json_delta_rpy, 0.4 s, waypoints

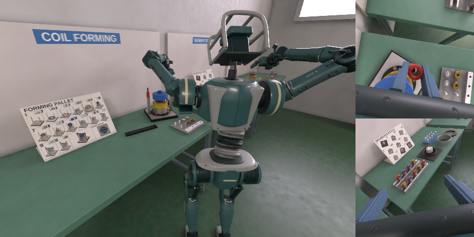R 403 -321 444, 88 0 -47, 1 -100 0, 110. L 615 295 282, 30 -31 -90, -72 -69 0, 24. Base. Camera -742 275 599, 90 -3 -43, -2 -100 2

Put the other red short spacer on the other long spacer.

{"right": {"position": {"x": -0.3, "y": 0.1, "z": 0.1}}, "left": {"position": {"x": -0.4, "y": 0.3, "z": -10.0}, "grip": 0.00}}
